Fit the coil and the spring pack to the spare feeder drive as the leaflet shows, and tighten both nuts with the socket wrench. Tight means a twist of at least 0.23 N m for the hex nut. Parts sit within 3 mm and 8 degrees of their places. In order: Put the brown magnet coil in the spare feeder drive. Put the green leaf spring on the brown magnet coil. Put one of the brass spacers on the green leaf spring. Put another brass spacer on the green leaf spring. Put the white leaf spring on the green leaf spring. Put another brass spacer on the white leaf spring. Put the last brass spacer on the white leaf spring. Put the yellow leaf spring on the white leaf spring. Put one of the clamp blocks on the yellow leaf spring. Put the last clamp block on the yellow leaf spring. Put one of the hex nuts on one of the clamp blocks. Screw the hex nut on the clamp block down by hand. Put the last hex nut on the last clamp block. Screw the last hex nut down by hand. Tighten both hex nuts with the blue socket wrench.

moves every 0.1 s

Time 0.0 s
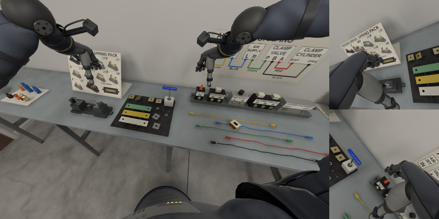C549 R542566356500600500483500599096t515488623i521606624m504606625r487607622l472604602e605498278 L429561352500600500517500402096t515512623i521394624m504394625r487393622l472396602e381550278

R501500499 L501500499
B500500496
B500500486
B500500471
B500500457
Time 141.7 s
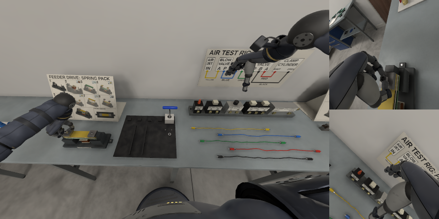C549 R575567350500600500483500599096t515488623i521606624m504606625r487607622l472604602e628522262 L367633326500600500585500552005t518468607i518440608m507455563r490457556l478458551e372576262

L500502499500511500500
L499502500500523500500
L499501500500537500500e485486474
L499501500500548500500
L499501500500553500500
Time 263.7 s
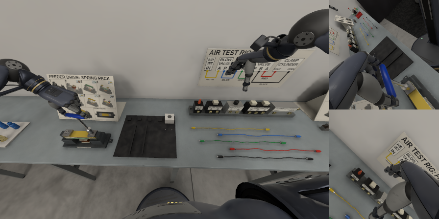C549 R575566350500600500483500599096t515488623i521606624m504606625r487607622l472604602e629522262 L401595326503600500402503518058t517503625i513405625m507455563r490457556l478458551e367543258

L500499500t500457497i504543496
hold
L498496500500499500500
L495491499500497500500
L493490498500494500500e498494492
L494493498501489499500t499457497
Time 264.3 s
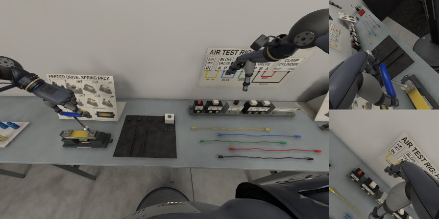C549 R575566350500600500483500599096t515488623i521606624m504606625r487607622l472604602e629522261 L400592326503600500401503514058t517503625i513405625m507455563r490457556l478458551e367541256

L493497498501485498500
L490500497502483498500
L488501497502482498500
L488500496502482498500
L488500496502482498500
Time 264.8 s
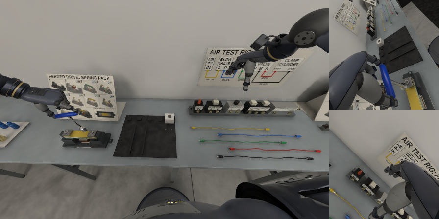C549 R575566350500600500483500599096t515488623i521606624m504606625r487607622l472604602e629522261 L394592325506600505402506480058t515503625i514405625m507455563r490457556l478458551e363544244

L488500497502482498500
L488500497502482498500
L487500497502482498500
L487500496502482498500
L488500496502482498500
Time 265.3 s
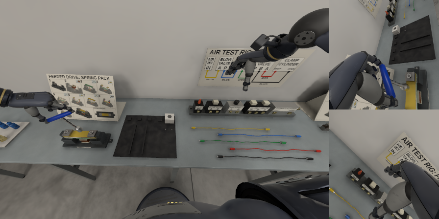C549 R575566350500600500483500599096t515488623i521606624m504606625r487607622l472604602e629522261 L387592323507599510415511449058t515503625i514405625m507455563r490457556l478458551e361548232

L488500497502482498500
L488500497502482498500
L488500497502482498500t500457497i505544496
L489500496502482498500
L488500496502483498500
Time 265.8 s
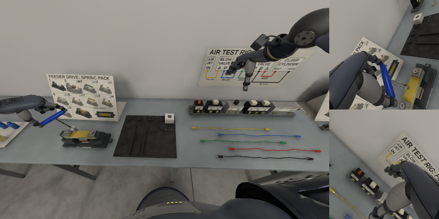C549 R575566350500600500483500599096t515488623i521606624m504606625r487607622l472604602e629522262 L380593322506599516437516424058t513503625i517404626m507455563r490457556l478458551e361552220

L488500497502483498500
L488501497501482498500
L489501497501482498500
L488500497502482498500t504457497
L488500496502482498500
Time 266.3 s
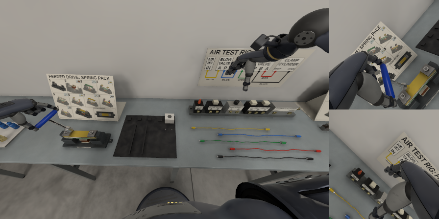C549 R575566350500600500483500599096t515488623i521606624m504606625r487607622l472604602e628522261 L374593321505598520463520409058t513503625i517404626m507455563r490457556l478458551e362555211

L489500496502482498500
L489500497502482498500
L489500497502483498500t505457497i501544496e503506490
L490500497501484499500e503505492
L493501498501487499500e502504495
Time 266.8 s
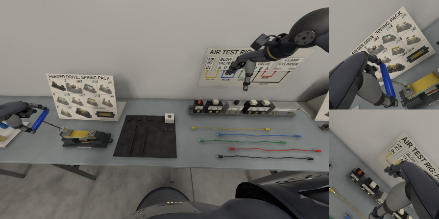C549 R575566350500600500483500599096t515488623i521606624m504606625r487607622l472604602e628522261 L368594319500597524497524403058t515503625i516405626m507455563r490457556l478458551e363558205

L495503499501492499500
L497505499
L499502499500499500500
hold
L500500500
hold
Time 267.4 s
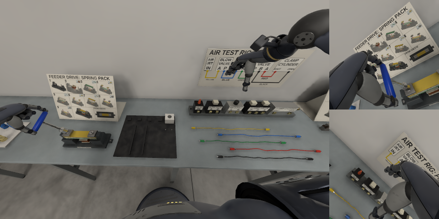C549 R575566350500600500483500599096t515488623i521606624m504606625r487607622l472604602e629522262 L366596319500597524503524403058t516503625i516405626m507455563r490457556l478458551e363558204

hold
L500500499500499500500
L500501497500498500500
L501502496500498500500
L500503497
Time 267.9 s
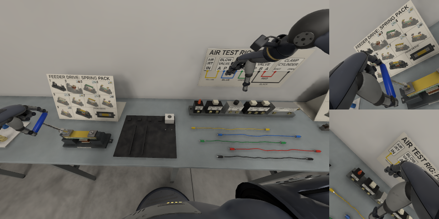C549 R575566350500600500483500599096t515488623i521606624m504606625r487607622l472604602e629522262 L367597318499597524505524403058t516503625i516405626m507455563r490457556l478458551e364558203

L500503500
hold
L501499502t504457497
L501499502
L500499502
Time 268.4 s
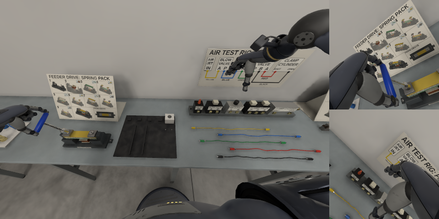C549 R575566350500600500483500599096t515488623i521606624m504606625r487607622l472604602e629522262 L367597319499597524505524403058t517503625i516405626m507455563r490457556l478458551e364558204

L500501501
L500501501499500500500
L500501502497500500500
L500502505496500500500
L500502507495500500500
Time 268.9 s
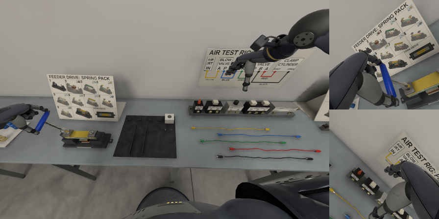C549 R575566350500600500483500599096t515488623i521606624m504606625r487607622l472604602e628522262 L366597320499598521505521402058t518503625i516405626m507455563r490457556l478458551e363557206

L499502507494500500500
L499503507494500500500t501457497i502543496
L499503506494500500500
L500503506494500500500
L500504506495500500500
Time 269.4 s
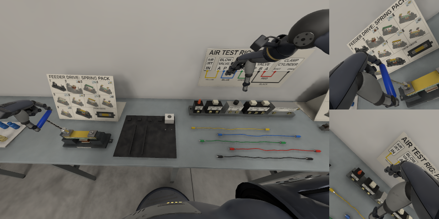C549 R575566350500600500483500599096t515488623i521606624m504606625r487607622l472604602e628522262 L367597324499599511505511401058t517503625i514405625m507455563r490457556l478458551e361554214

L499504506495500500500
L499504506494500500500
L499504507494500500500t500457497
L499504505495500500500
L499504502
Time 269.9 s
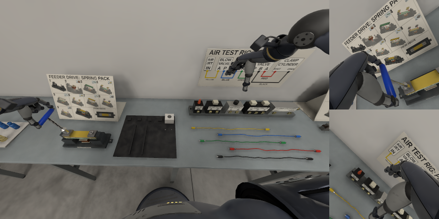C549 R575566350500600500483500599096t515488623i521606624m504606625r487607622l472604602e628522262 L366597326499600502505502400058t517503625i514405625m507455563r490457556l478458551e360551221

L499504500
hold
Lt499457497
L499503500
L499500499
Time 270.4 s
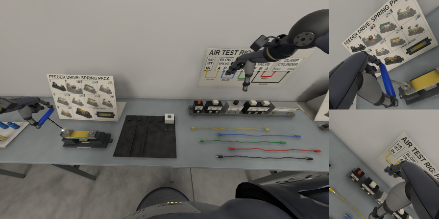C549 R575566350500600500483500599096t515488623i521606624m504606625r487607622l472604602e628522262 L366597327499600502505502400058t516503625i514405625m507455563r490457556l478458551e360551222

L500498498500500500500
L500498495503500500500
L500497491506500500500
L500497487508500500500
L501497486510500500500
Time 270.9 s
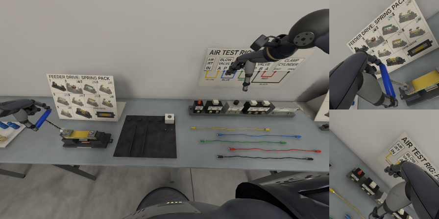C549 R575566350500600500483500599096t515488623i521606624m504606625r487607622l472604602e629522262 L366596323499599511505511401058t515503625i515405625m507455563r490457556l478458551e361554215

L501498486510500500500
L501499488509500500500
L500499490507500500500
L500500493504500500500
L500500497502500499500
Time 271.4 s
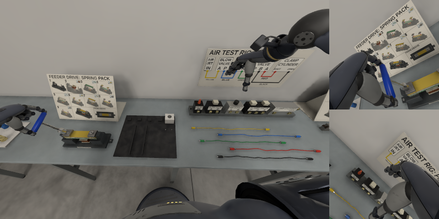C549 R575566350500600500483500599096t515488623i521606624m504606625r487607622l472604602e629522262 L366596318499597524505524403058t515503625i515405625m507455563r490457556l478458551e364558203

hold
L500499501500500500500
hold
L501499500
L501500499
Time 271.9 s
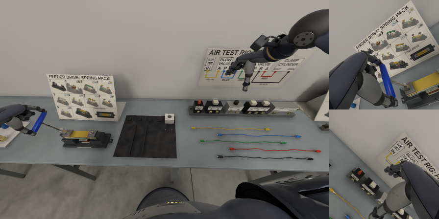C549 R575566350500600500483500599096t515488623i521606624m504606625r487607622l472604602e629522262 L367596318499597524505524403058t515503625i515405625m507455563r490457556l478458551e364558203

L502501499500499500500
L503503500
L502504500
L501503500
L500501501
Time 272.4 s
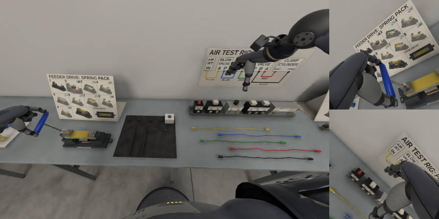C549 R575566350500600500483500599096t515488623i521606624m504606625r487607622l472604602e629522262 L367597318499597524506524403058t515503625i515405625m507455563r490457556l478458551e364558203

L500500502
L500499502
L500500502
hold
L500501501
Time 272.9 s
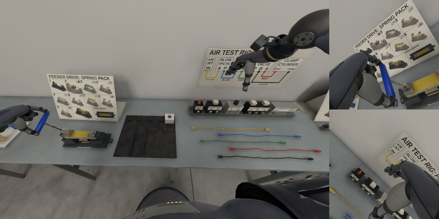C549 R575566350500600500483500599096t515488623i521606624m504606625r487607622l472604602e629522262 L367598319499597524506524403058t515503625i515405625m507455563r490457556l478458551e363557204

L500500502498500500500
L500500505496500500500
L500500507495500500500
L500500507495500500500
L500499506495500500500
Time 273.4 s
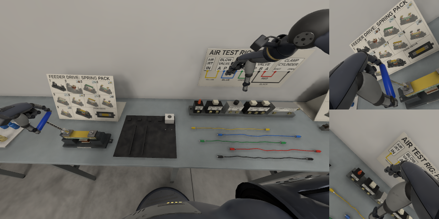C549 R575566350500600500483500599096t515488623i521606624m504606625r487607622l472604602e629522261 L367598322499599516506516402058t515503625i515405625m507455563r490457556l478458551e362555209

L500499506495500500500
L500499506495500500500
L500500506495500500500
L500500506494499500500
L500500506494499500500
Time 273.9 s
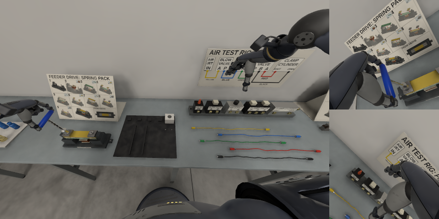C549 R575566350500600500483500599096t515488623i521606624m504606625r487607622l472604602e629522262 L367598324500600508506508400058t515503625i515404625m507455563r490457556l478458551e361553217

L500500506495500500500
L500500505496500500500
hold
L500499500499500500500
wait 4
L500498499
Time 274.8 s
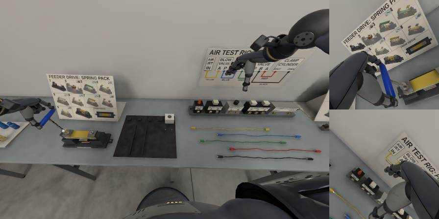C549 R575566350500600500483500599096t515488623i521606624m504606625r487607622l472604602e629522261 L367598326500600502506502400058t515503625i515404625m507455563r490457556l478458551e360551221

hold
L500499499
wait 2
L500499499499504500500
L500499499499508500500
L500499499499509500500
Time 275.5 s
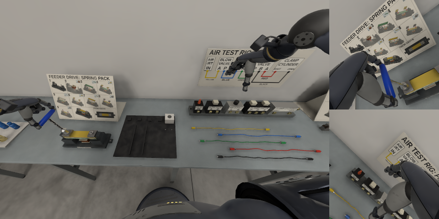C549 R575566350500600500483500599096t515488623i521606624m504606625r487607622l472604602e629522261 L367598326500600502501502400058t515503625i515404625m507455563r490457556l478458551e360551221

L500499499499509500500
L500499499500509500500
L500499499500510500500
L500499499499510500500
L500499500499510500500
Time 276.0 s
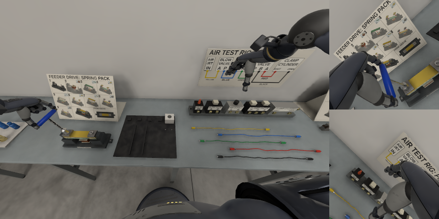C549 R575566350500600500483500599096t515488623i521606624m504606625r487607622l472604602e629522262 L367598326500600502483502401058t515503625i514404625m507455563r490457556l478458551e360551222

L500499500499509500500
L500499499499509500500
L500499499499510500500
L500499499500510500500
L500499499499510500500
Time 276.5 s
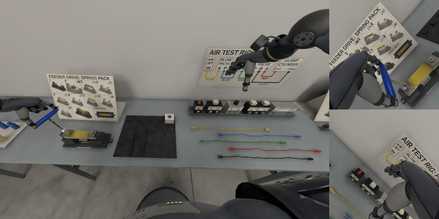C549 R575566350500600500483500599096t515488623i521606624m504606625r487607622l472604602e629522261 L367598326501600502468502405058t516503625i514404625m507455563r490457556l478458551e360551224

L500499499499510500500
L500499500499509500500
L500499499500509500500e501496506
L500499499500510500500
L500499500500510500500
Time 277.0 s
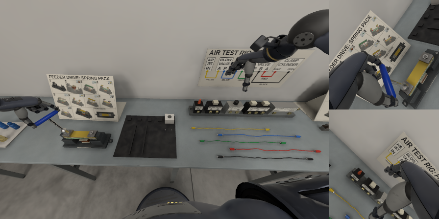C549 R575566350500600500483500599096t515488623i521606624m504606625r487607622l472604602e629522261 L367598326501600502451503413058t516503625i514404625m507455563r490457556l478458551e360550227

L500499500499510501500
L500499500499510501500
L500499500499510500500
L500499499500509500500
L500499499500509500500t498457497i505544496
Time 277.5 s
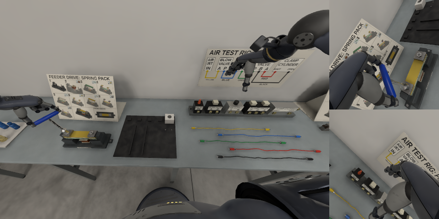C549 R575567350500600500483500599096t515488623i521606624m504606625r487607622l472604602e629522261 L367598326502600502438502422058t517503625i514405625m507455563r490457556l478458551e361549231

L500499499499510500500
L500499500499510501500
L500499500499510501500
L500499499499510500500
L500499499500510500500e502494509
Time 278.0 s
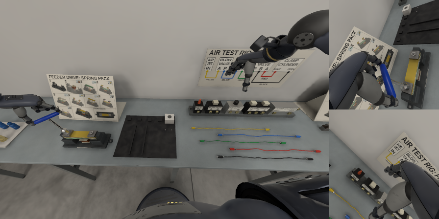C549 R575567350500600500483500599096t515488623i521606624m504606625r487607622l472604602e629522261 L367598326502600501424502435058t516503625i515404626m507455563r490457556l478458551e361549236

L500499499500510501500
L500499499499510501500
L500500500499510500500
L500499500499511500500
L500499499499511501500
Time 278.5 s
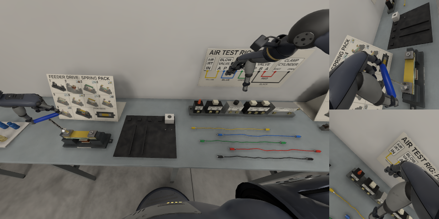C549 R575566350500600500483500599096t515488623i521606624m504606625r487607622l472604602e628522261 L367598327502600501415503447058t516503625i515404626m507455563r490457556l478458551e362547241

L500500499500510501500
L500499500500510500500
L499499499499510500500
L500500500499510501500
L500500500500510501500
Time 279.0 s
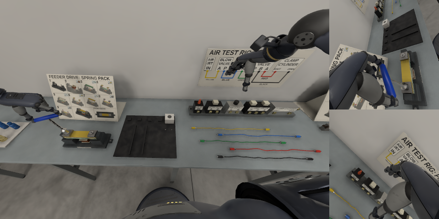C549 R575566350500600500483500599096t515488623i521606624m504606625r487607622l472604602e629522261 L367598327502600500407502464058t516503625i515404625m507455563r490457556l478458551e363547246

L500499499500511501500
L500499499500510501500
L500500500499508500500t497457497
L500500500499506500500
L500499500500504501500
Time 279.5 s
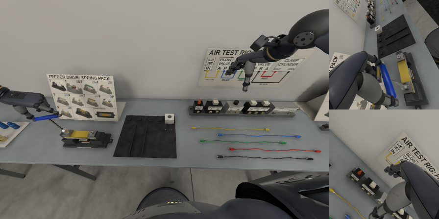C549 R575566350500600500483500599096t515488623i521606624m504606625r487607622l472604602e629522261 L367598327503600500403503478058t516503625i515404625m507455563r490457556l478458551e364547251

L500499499500504501500
L500499499500504501500
L499499500500504500500
L499499500500505500500
L500500499500505501500
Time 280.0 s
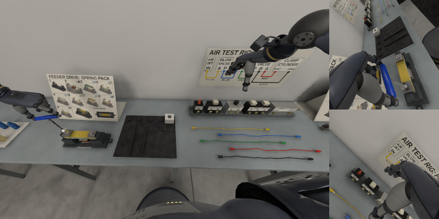C549 R575566350500600500483500599096t515488623i521606624m504606625r487607622l472604602e629522262 L367598327503600500402503482058t516503625i515404625m507455563r490457556l478458551e365547252

L500500499500504501500t496457497
L500499500499504501500
L500499500499505501500
L500500500500505500500
L500500500500507500500
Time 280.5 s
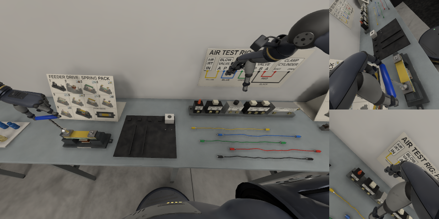C549 R575566350500600500483500599096t515488623i521606624m504606625r487607622l472604602e629522261 L367598327503600500401503489058t516503625i515404625m507455563r490457556l478458551e366547254

L500499499500509501500
L500499499500508501500
L500500500500506501500
L500500500500505501500
L499499499500505500500
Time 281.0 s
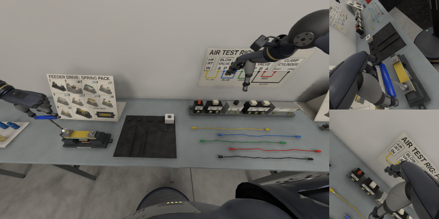C549 R575566350500600500483500599096t515488623i521606624m504606625r487607622l472604602e628522262 L367598327502600500400502499058t516503625i515404625m507455563r490457556l478458551e367547257

L499499499499504500500t495457497
L500500500499505501500
L500500500500507501500
L500499500500509501500
L500499500500508500500e505495508
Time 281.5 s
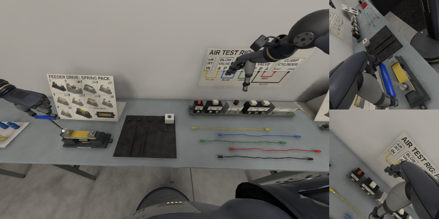C549 R575566350500600500483500599096t515488623i521606624m504606625r487607622l472604602e628522262 L367598327502600499400502508058t516503625i515404625m507455563r490457556l478458551e368547261

L500500500500506500500
L500499500500505501500
L500499499500499500500
hold
hold
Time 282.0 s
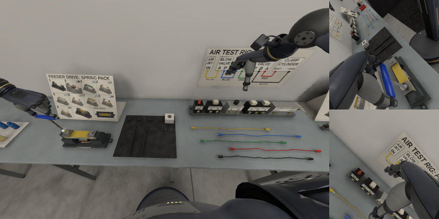C549 R575566350500600500483500599096t515488623i521606624m504606625r487607622l472604602e628522261 L367598327503600499400503509058t514503625i515404626m507455563r490457556l478458551e368546261

hold
hold
hold
L500499500500497500500
L500499500500493500500
L499499500500491500500
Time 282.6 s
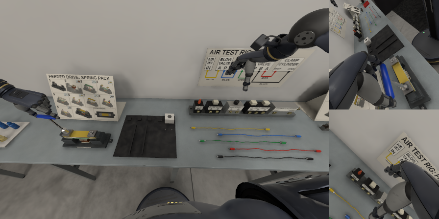C549 R575566350500600500483500599096t515488623i521606624m504606625r487607622l472604602e628522262 L367598327503600499400503502058t511502624i517404626m507455563r490457556l478458551e368546259

L499499499500492500500t502457497
L500499500501493501500
L500498500501495501500t506458498
L500497500500501500500
L500497500500504500500t507458498
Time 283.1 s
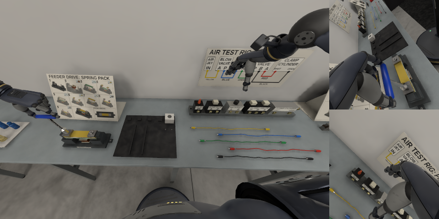C549 R575566350500600500483500599096t515488623i521606624m504606625r487607622l472604602e629522262 L367597327503600500400503496058t511503624i518404626m507455563r490457556l478458551e367546257

L500498500500501501500
L500497500500497501500
R500500499 L500497499500499500500
R500500499 L500497499500502500500t505457497
L500497500
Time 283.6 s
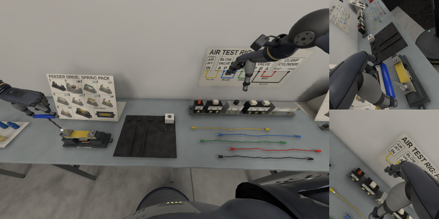C549 R575566350500600500483500599096t515488623i521606624m504606625r487607622l472604602e629522262 L367596327503600500400503496058t514503625i517405626m507455563r490457556l478458551e367546257

L500496501
L501496500
hold
L500498499t505457497i501543496
hold
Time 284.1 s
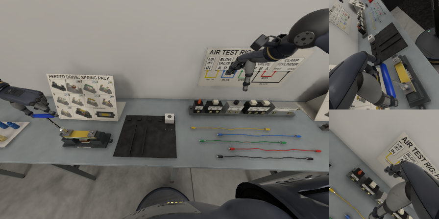C549 R575566350500600500483500599096t515488623i521606624m504606625r487607622l472604602e629522262 L367595327503600500400503496058t515503625i517405626m507455563r490457556l478458551e367545257

hold
hold
hold
L504494500
L510489502500499500500
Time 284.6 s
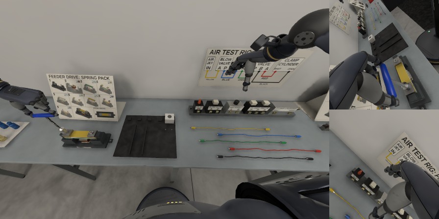C549 R575566350500600500483500599096t515488623i521606624m504606625r487607622l472604602e629522261 L368593327503600500400503496058t518503625i516405626m507455563r490457556l478458551e367545257

L523492505500497499500t501457497i502543496e499494494
L537499508501496498500
L546504510501495498500
L551505511501495498500
L552505512501495497500e501498502
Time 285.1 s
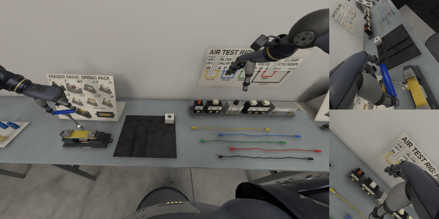C549 R575566350500600500483500599096t515488623i521606624m504606625r487607622l472604602e629522262 L390594332505600501401505488058t518503625i515405626m507455563r490457556l478458551e366545254

L552505512501494497500t500457497
L552505512501494497500
L553506511501495497500
L552505512501495498500e505500512
L552505512501494498500e507496515
